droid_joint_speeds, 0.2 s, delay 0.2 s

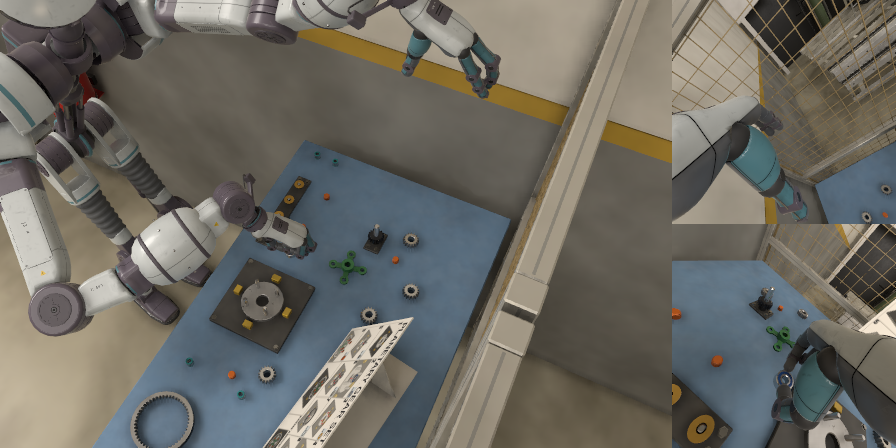R joints 78 34 -67 112 36 -78 50, 690 10 60, 0 0 -100, 94 35 0, 12, tips 24 34 134, 27 79 136, 9 54 83. L joints 127 8 -35 42 22 -100 15, 952 190 669, 7 17 -98, -98 -15 -10, 119, tips 21 14 152, 30 -130 154, 6 -130 154. Torso joints 483. Camera 1253 -597 1458, -31 45 -84, 83 56 -1

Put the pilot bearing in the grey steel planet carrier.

[0.00, 0.40, 0.11, 0.07, 0.25, 0.19, -0.22, 1.00, 0.000, 0.000, 0.000, 0.000, 0.000, 0.000, 0.000, 0.000, 0.000, 0.02, 0.00, 0.00, -0.02, 0.00, 0.00, -0.01, 0.00, 0.000, 0.000, 0.000, 0.000, 0.000, 0.000, 0.000, 0.000, 0.000, -0.004]
